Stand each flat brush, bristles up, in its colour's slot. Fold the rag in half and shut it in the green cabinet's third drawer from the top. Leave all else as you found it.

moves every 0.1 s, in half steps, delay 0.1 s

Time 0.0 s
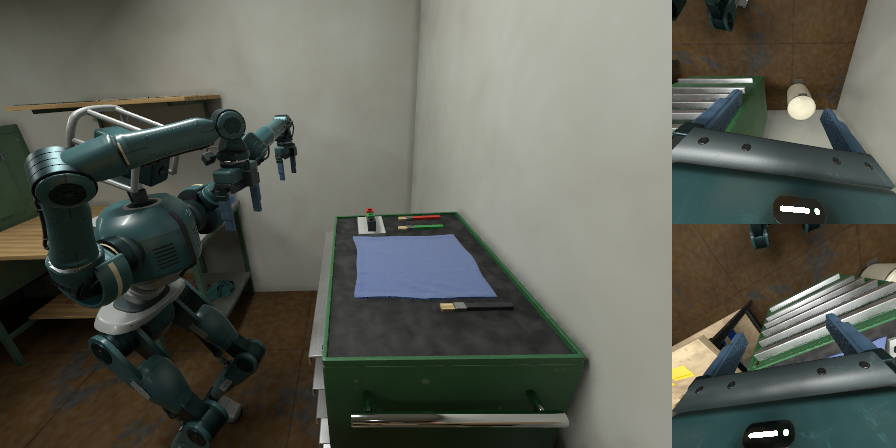C524 R447571420500600500526500596110e384530380 L449585572500600501526499597110e434542500

hold
B502498498
B508494494
B516488489
B523481483
B529475478
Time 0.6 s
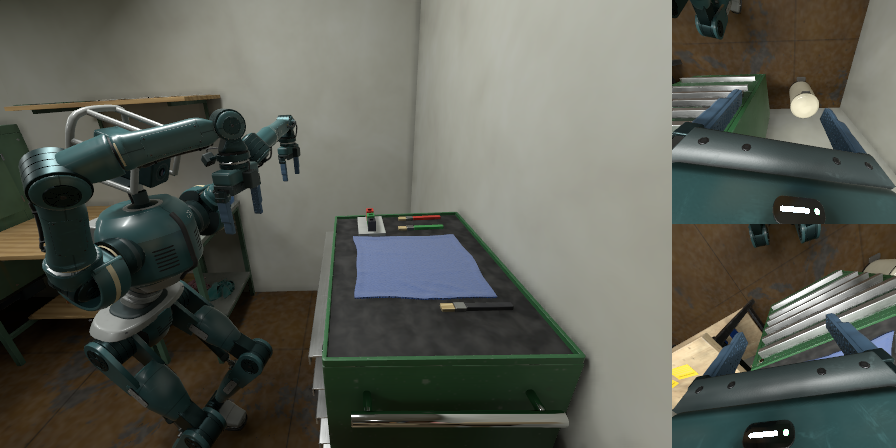C524 R449571413500600500529500596110e385530376 L455585566500600501528499596110e437542495

B535471473
B540467470
B542465468
B543464467
B544463466
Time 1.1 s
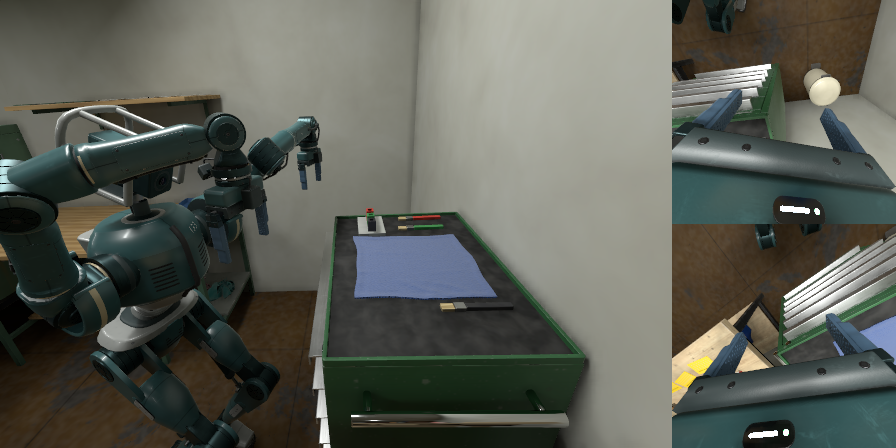C524 R458571381500600500539500592110e390530353 L479585532500600501538499592110e453542466

B543464467
B540466470
B536470473
B532474476
B526479480
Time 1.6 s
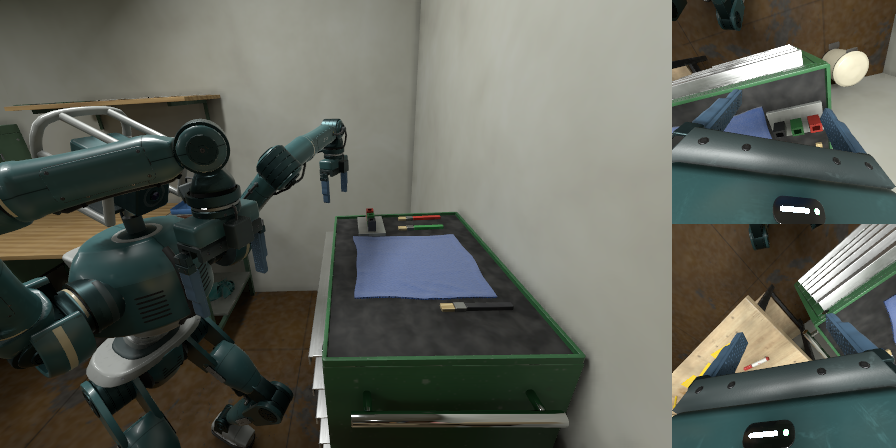C524 R463571346500600501549499587110e393530324 L502585493500600501549499587110e469542429

B519485486
B511491492
hold
hold
hold
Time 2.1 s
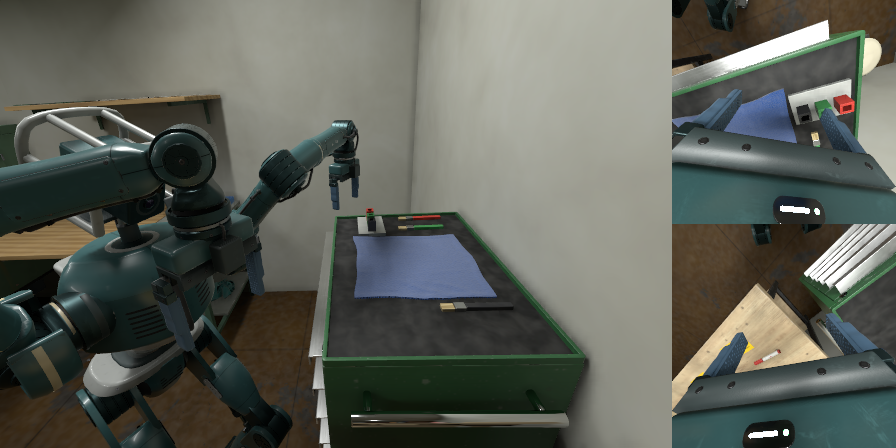C524 R464571334500600501552499585110e393530313 L508585480500600501552499586110e474542415

hold
hold
L511504507499496496460
L526510514499492490460
L546518526497488482460
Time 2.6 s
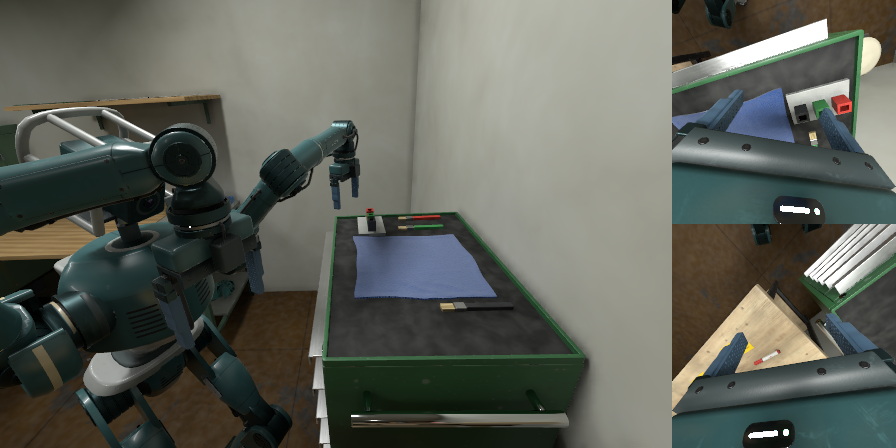C524 R464571334500600500552500585110e393530314 L510585481503600500550498587102e474542415

L564522535497482476460
L581528547496478470460
L594532553495474464460e527508549
L599532555493474463500e526508553
L599532555490474461500e526510557
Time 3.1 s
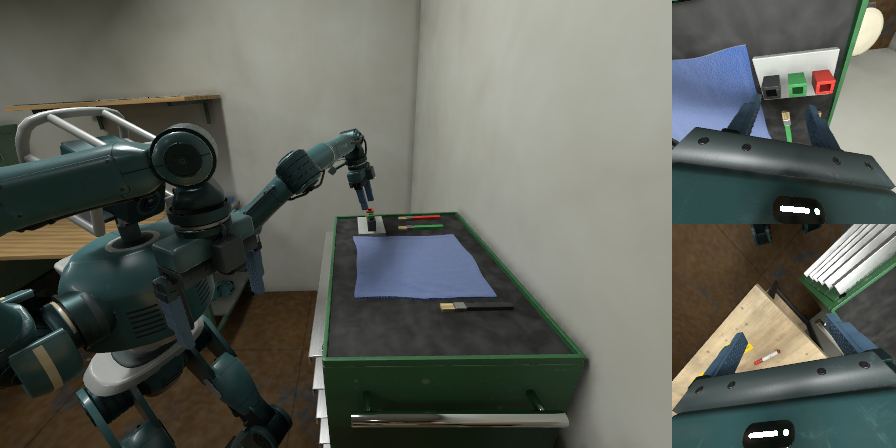C524 R464571334500600500552500585110e393530314 L530592493528596499531492595057e481544425

L599532555488474461500
L596530553486474462500
L588526548487478465500
L575522542488482471500
L553514531491486479500
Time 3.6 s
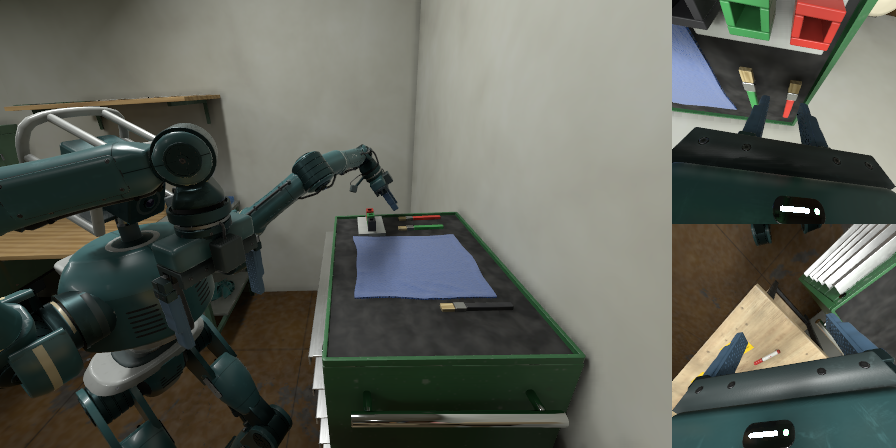C524 R464571334500600500552500585110e393530314 L552600505555584498509496599040e487548441

L533508522496490484500
L518504510
hold
hold
hold
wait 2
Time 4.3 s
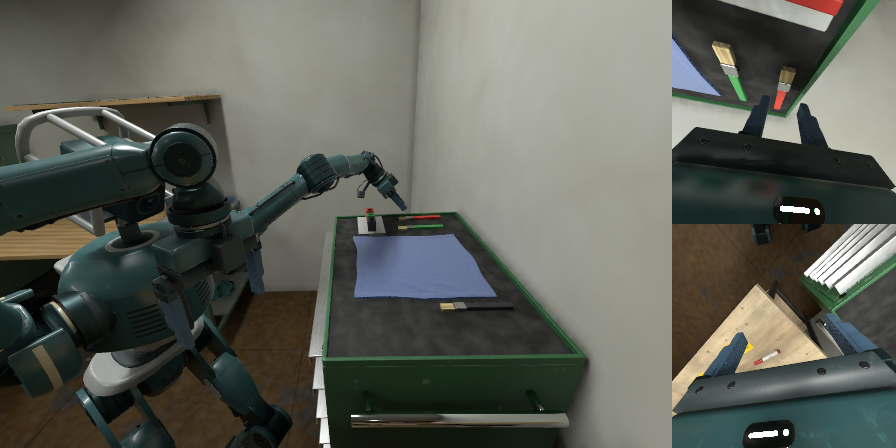C524 R464571334500600500552500585110e393530314 L561602510564577499502500600040e489551446

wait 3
L508502501498500500487
L520508499
L536516499
L548520497500498498500
L550526497
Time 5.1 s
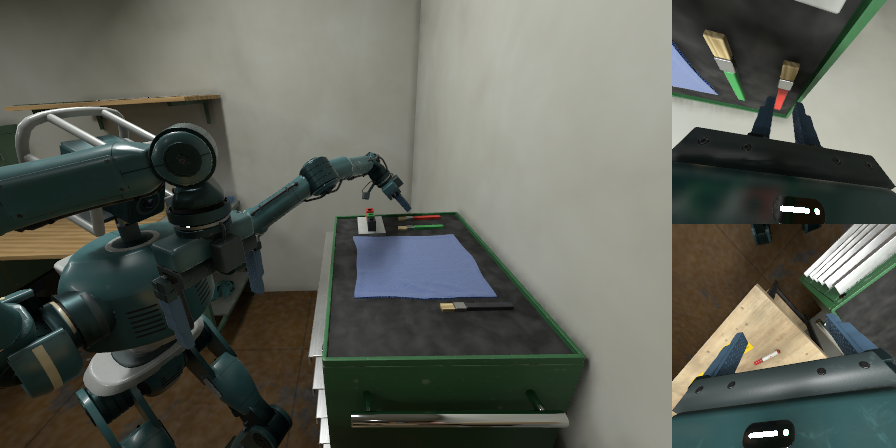C524 R464571334500600500552500585110e393530314 L566604510564577498502501600027e491553448

L548528497
L536526499
L526524498
L514518500
L508510501
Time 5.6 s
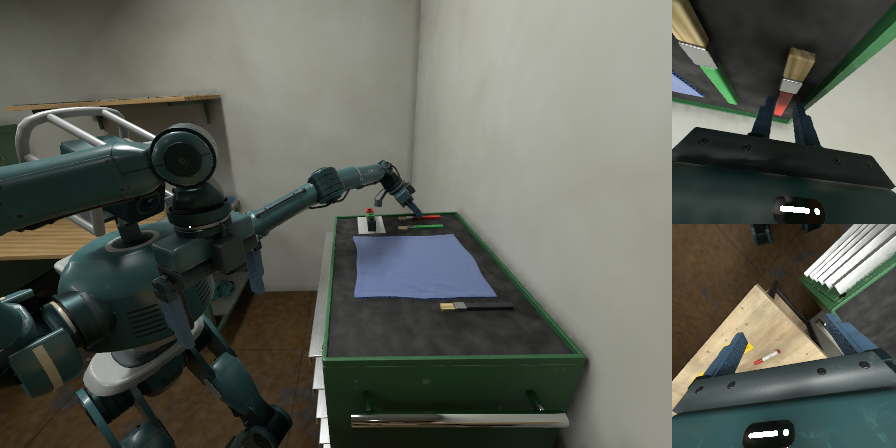C524 R464571334500600500552500585110e393530314 L576611510564577499501501600027e495561451

L504504499
hold
hold
L500500500500500500473
hold
hold
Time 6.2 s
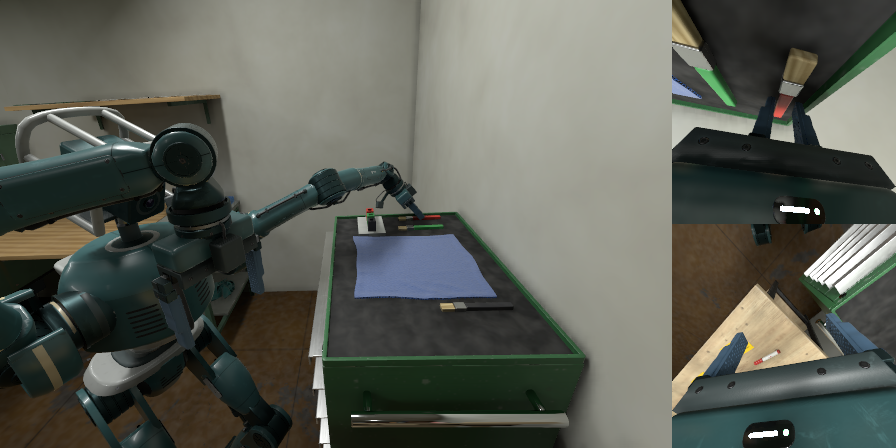C524 R464571334500600500552500585110e393530314 L577612510565576499501501600021e495562452

hold
hold
hold
L498490500
L498476500502502500500
L492462501508508499500
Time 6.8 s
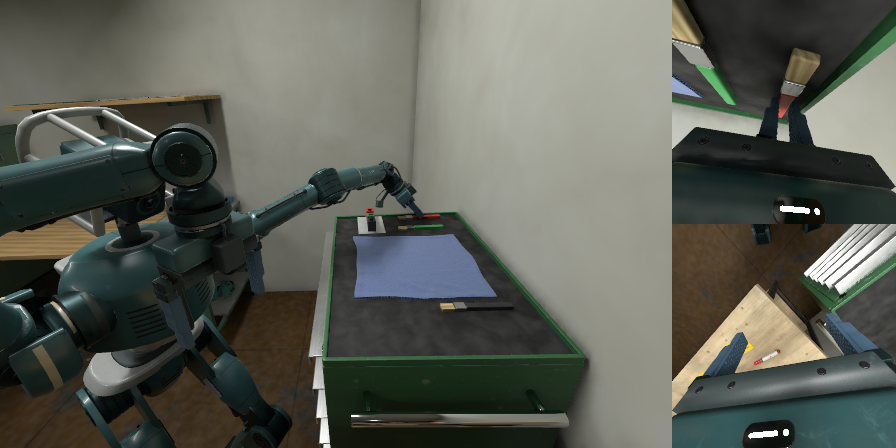C524 R464571334500600500552500585110e393530314 L577611510564576499501501600015e495562452

L486454500518518497500
L478454499528530498500
L469460498536542497500
L462470499544552496500
L458476500550556495500
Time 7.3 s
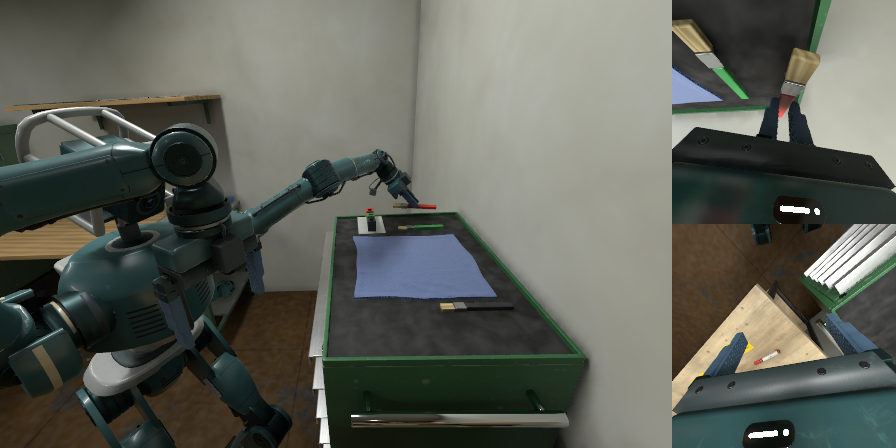C524 R464571334500600500552500585110e393530314 L572600509566575500522481596015e492555449

L458480500552558495500
L458480500552558495500
L458480500554558496500
L457480498556558496500
L457480498556558494500e474470489
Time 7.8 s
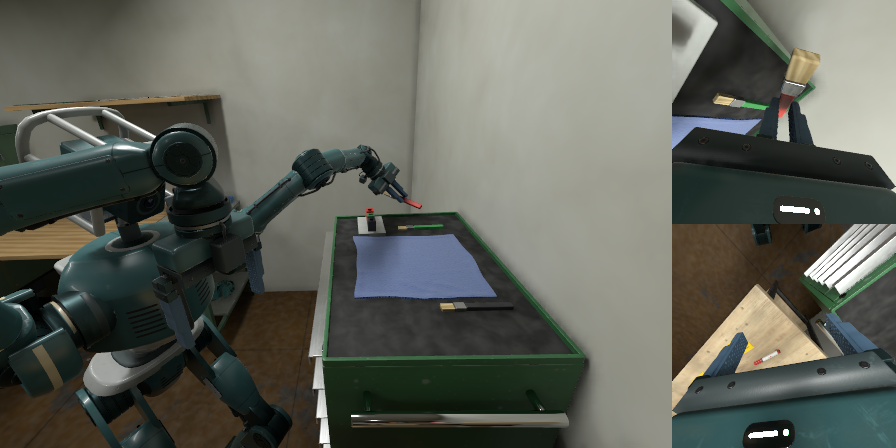C524 R464571334500600500552500585110e393530314 L559594509569572500564439547015e487547445

L457480498554558494500
L456480500554556496500
L456480500556556496500
L456480500556556494500
L457480498558556494500
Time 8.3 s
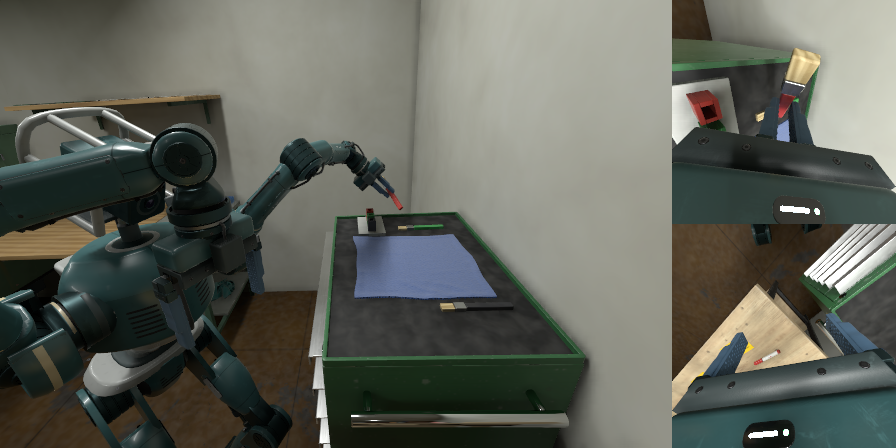C524 R464571334500600500552500585110e393530314 L547588509572570499568430476015e481540442

L457480498558554494500
L457480498558554496500
L456480500558554496500
L458480500558554496500
L460484500558552494500
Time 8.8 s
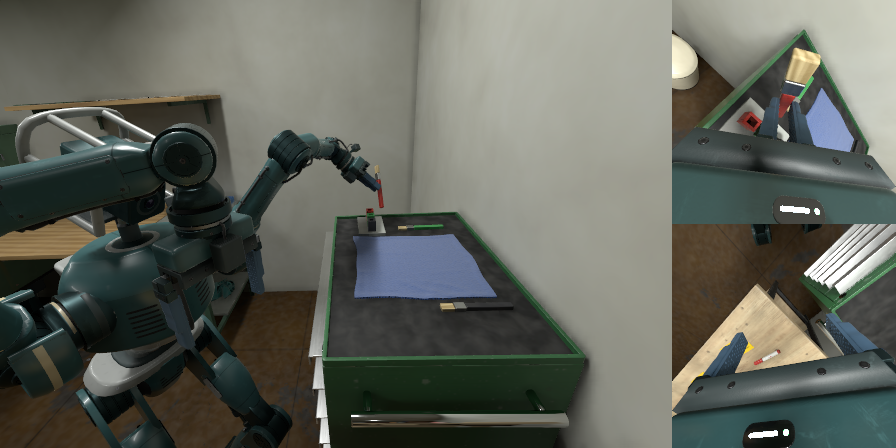C524 R464571334500600500552500585110e393530314 L536583509574567499537458417015e474535439

L464486499554550494500
L472494500546542496500
L484502498536532497500
L494508499524520499500
L500510500512510498500
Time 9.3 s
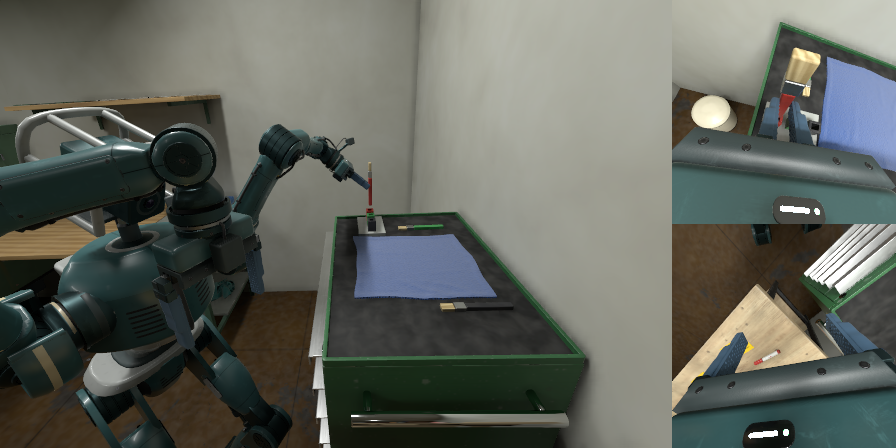C524 R464571334500600500552500585110e393530314 L528581509576564498500497400015e470531438

L502508500504504499500
hold
hold
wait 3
L500504500
L498508498
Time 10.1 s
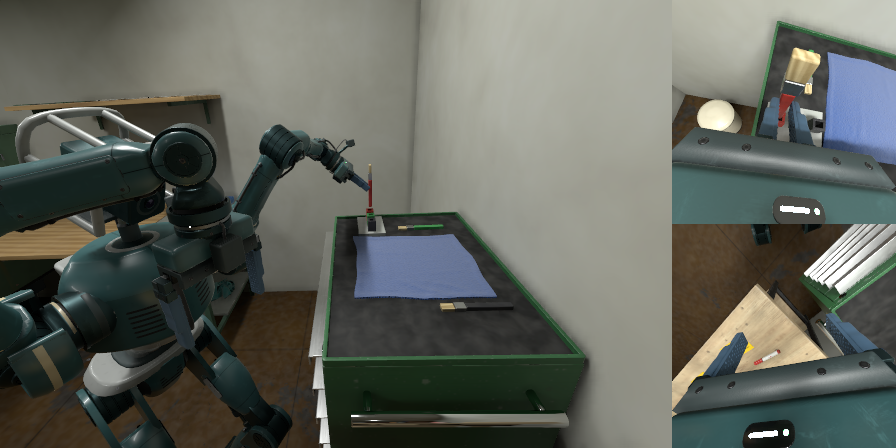C524 R464571334500600500552500585110e393530314 L529582509576564498498500400015e470531439

L498510498
L500510498500498500500
L500512498
L500512500
L500510500
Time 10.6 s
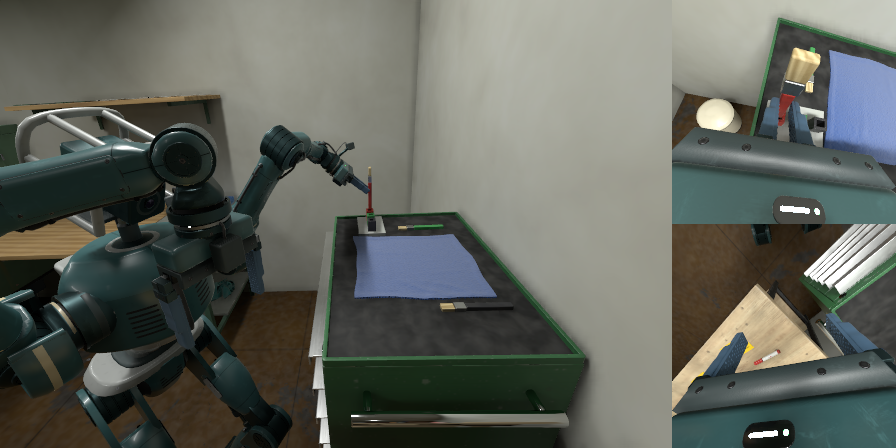C524 R464571334500600500552500585110e393530314 L528585508576564499498500400015e470532438

L500510500
L500512500
L500512502
L500512500
L500510500
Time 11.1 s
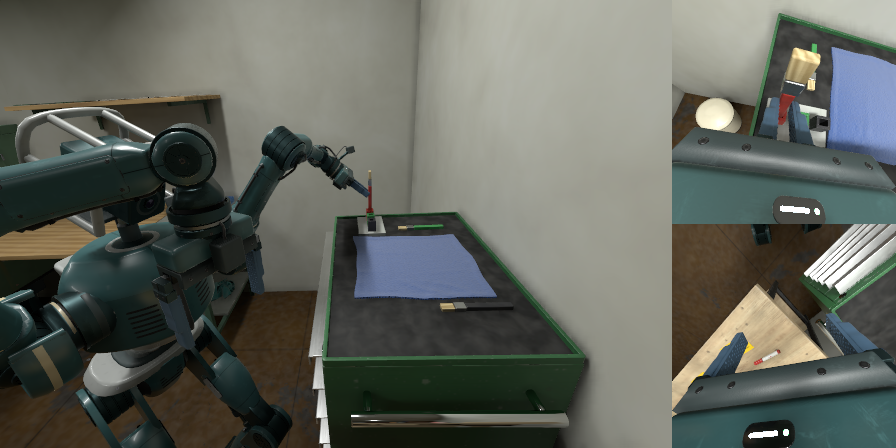C524 R464571334500600500552500585110e393530314 L528588508576565499499500400015e471532439

L500510500
L500512500
L500512500
L500510500
L500510500
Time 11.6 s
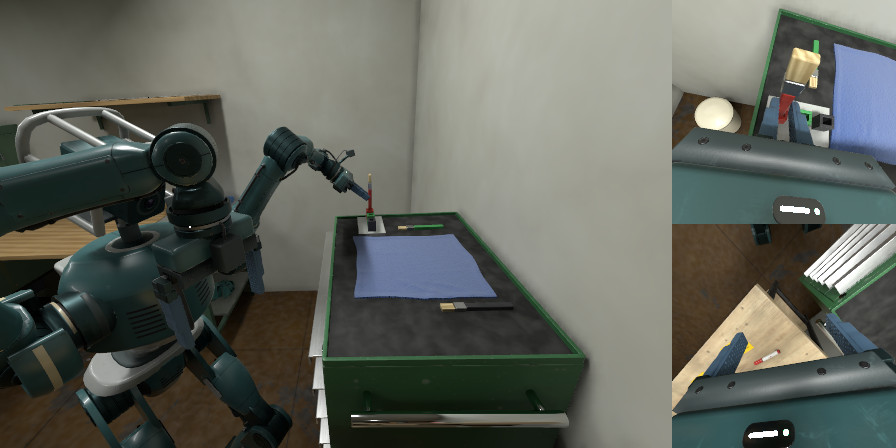C524 R464571334500600500552500585110e393530314 L528591508576565499499500400015e472533439

L500512500
L500512500
L500510500e499496504
L500510500
hold
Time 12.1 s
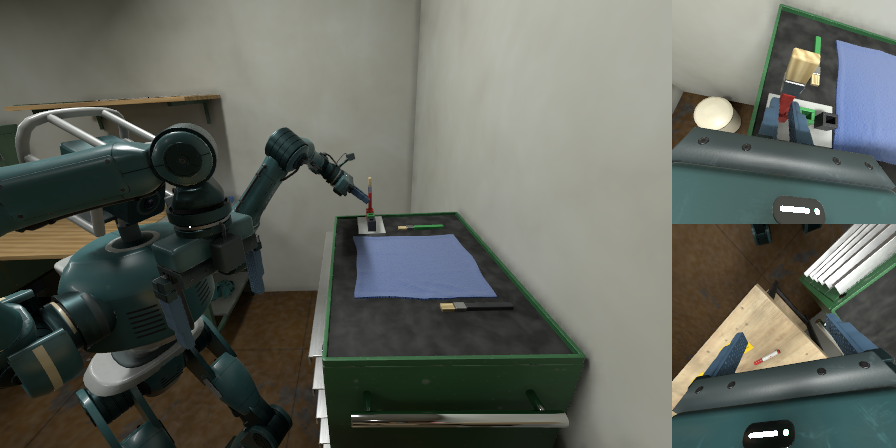C524 R464571334500600500552500585110e393530314 L528594508576565499499500400015e473533440

L500504500
hold
hold
L500500500500500500519
hold
hold
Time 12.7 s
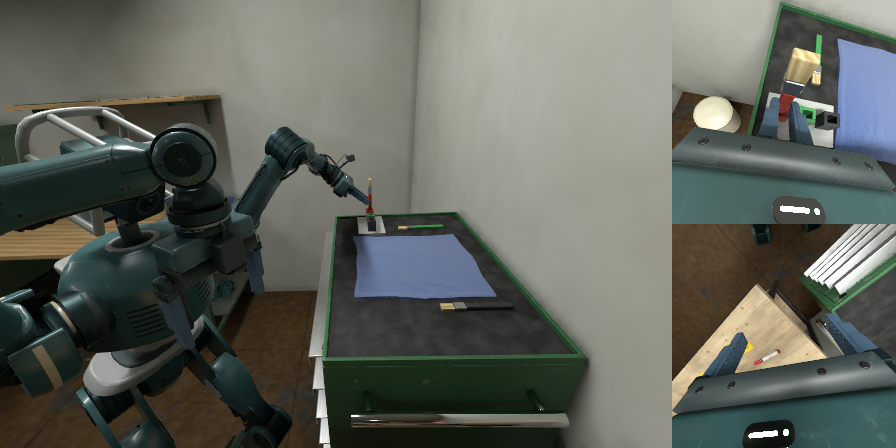C524 R464571334500600500552500585110e393530314 L528595508576565499499500400015e473533440

hold
hold
hold
L498498500
L494494499
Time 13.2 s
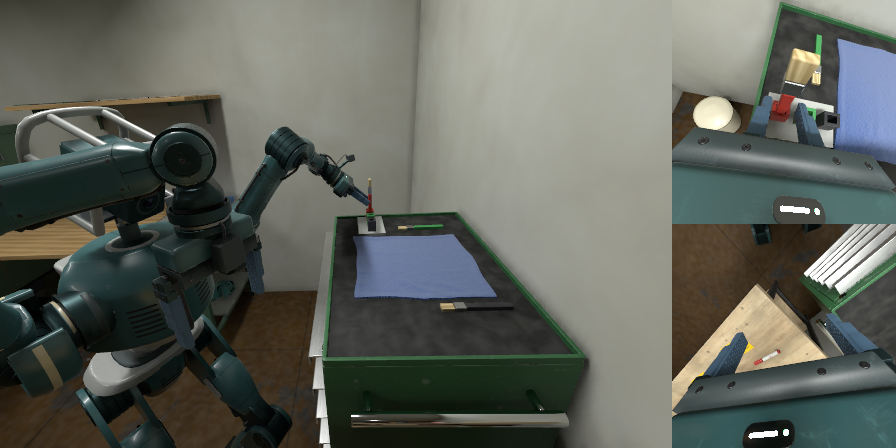C524 R464571334500600500552500585110e393530314 L528595508576565499499500400034e473533440

L486486500
L476480499
L472476500
L472476500
L474480502
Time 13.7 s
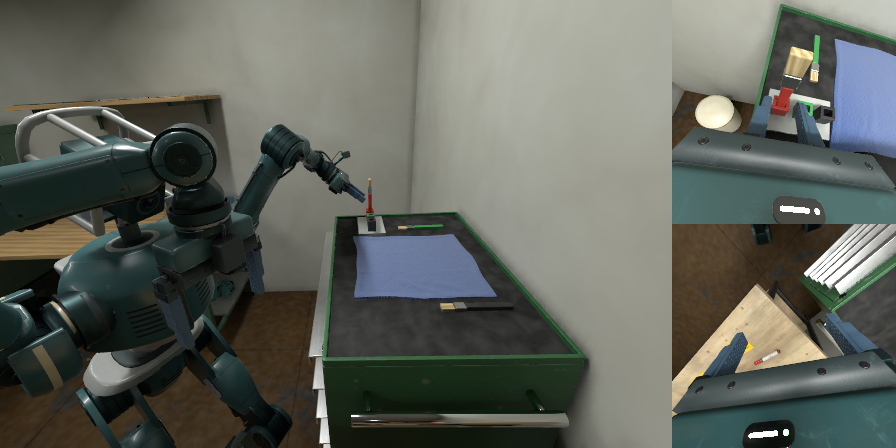C524 R464571334500600500552500585110e393530314 L524591508576564499499500400034e470531439

L482486501
L490490499
hold
hold
hold
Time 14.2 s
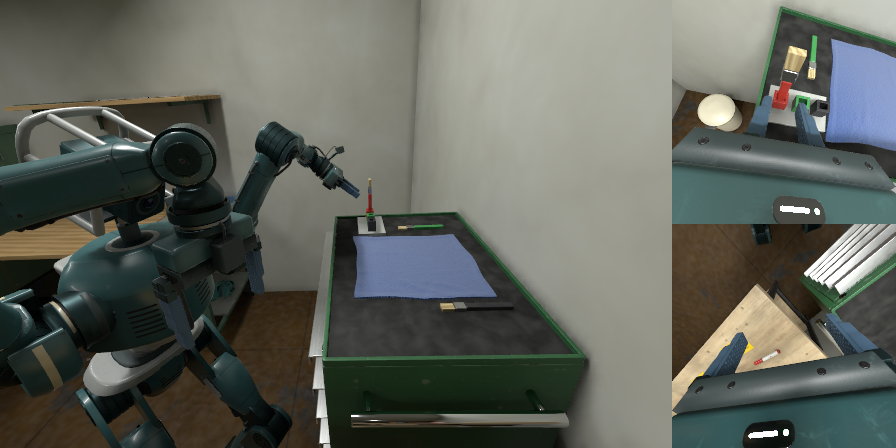C524 R464571334500600500552500585110e393530314 L519587508576565499499500400034e468530438

R500498500 L500498500
R500490500e500490500 L500490500e498488502
R500478500e500478500 L500478500e498476502
R500466500e500466500 L500468500e498466502
R500458500e500462500 L500460500e500460500
R500450500e500456502 L500450500e498456500
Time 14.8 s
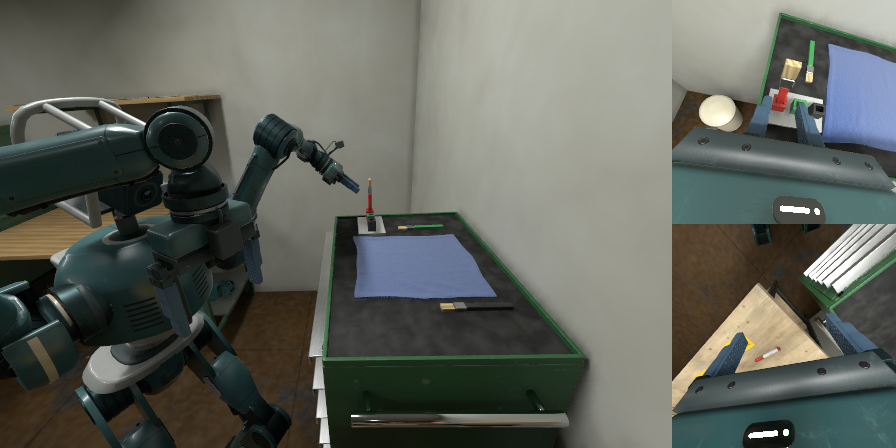C524 R464565334500600500552500585110e393526314 L519582508576565499499500400034e467525438

R500448500e500456502 L500448500e498456498
R500454500e500458502 L500454500e500458500
R500458500e500458500 L500456500e500458500
R500460500e500458500 L500458502e500458502
R500458500e500458500 L500458500e500458502
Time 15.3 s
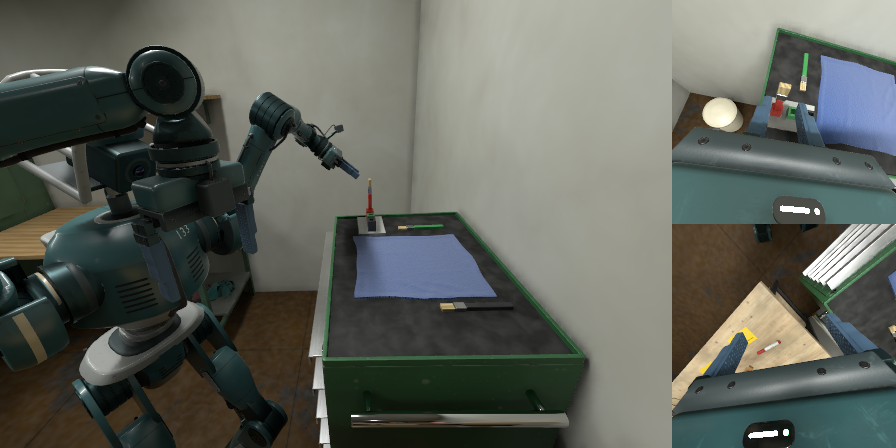C524 R464554334500600500552500585110e393514314 L519570508576565499498500400034e467514438

R500456500e500458500 L500458500e500458500
R500460500e500458500 L500460500e500458500
R500460500e500458500 L500460500e500458502
R500458500e500458500 L500458500e500458502
R500458500e500458500 L500458500e500458500
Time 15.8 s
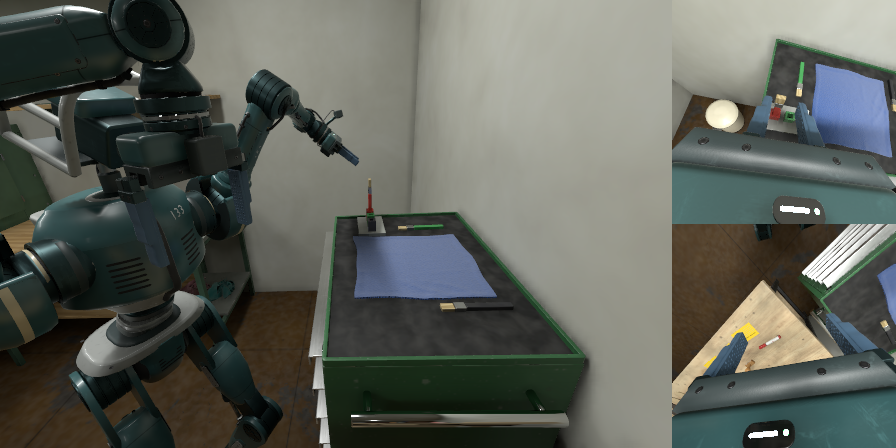C524 R464541334500600500552500585110e393503314 L519558508576565499499500400034e467502438

R500460500e500458498 L500460500e502458502
R500456500e500458500 L500456500e500458500
R500456500e500458500 L500458500e500458500
R500458500e500458500 L500458500e500458500
R500460500e500458500 L500460500e500458502
